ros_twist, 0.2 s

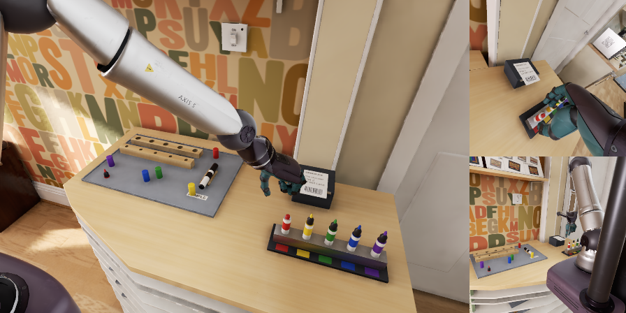R 520 -343 178, 8 4 -100, 52 -86 1, 41, tips 15 20 124, 24 75 126, 6 77 125, -9 40 66, -21 39 60. Base. Camera 18 -400 643, 76 26 -59, 32 -95 0

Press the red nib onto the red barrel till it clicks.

twist: {linear: {x: 0.022, y: 0.236, z: -0.036}, angular: {x: -0.02, y: 0.02, z: 0.33}}
gripper: {position: 0.036}
thumb: {thumb_x: 0.000, thumb_y: -0.004, thumb_z: 0.000}
index: {index_x: 0.000, index_y: -0.009, index_z: 0.000}
middle: {middle_x: 0.000, middle_y: -0.003, middle_z: 0.000}
ring: {ring_x: 0.000, ring_y: 0.000, ring_z: 0.000}
little: {little_x: 0.000, little_y: 0.000, little_z: 0.000}
cmd_vel: {linear: {x: 0.000, y: 0.000}, angular: {z: 0.00}}
